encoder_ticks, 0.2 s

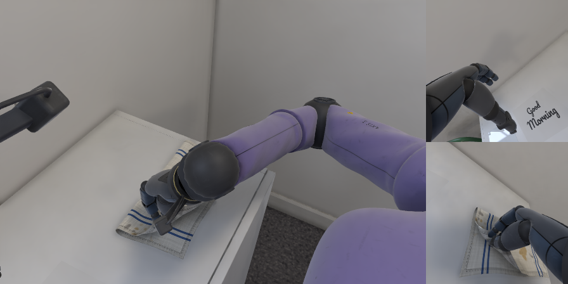R joints 70 49 -62 131 40 -105 85, 495 -222 828, -5 2 -100, 94 -33 -6, 0, tips 17 32 107, 26 43 107, 7 43 107. L joints 127 16 -81 97 78 -96 79, 536 20 1077, 0 0 -100, -100 0 0, 83, tips 17 11 104, 26 -92 107, 7 -92 107. Torso joints 205. Camera 294 59 1324, 29 -68 -68, -89 -44 6
2844,2600,1344,3536,2500,855,3012,0,17,32,107,26,43,107,7,43,107,3497,2233,1122,3153,2940,951,2951,83,17,11,104,26,-92,107,7,-92,107,205

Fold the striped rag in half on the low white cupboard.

2840,2584,1337,3560,2494,826,3037,0,17,26,106,26,53,106,7,54,107,3497,2233,1122,3153,2940,951,2951,83,17,11,104,26,-92,107,7,-92,107,205
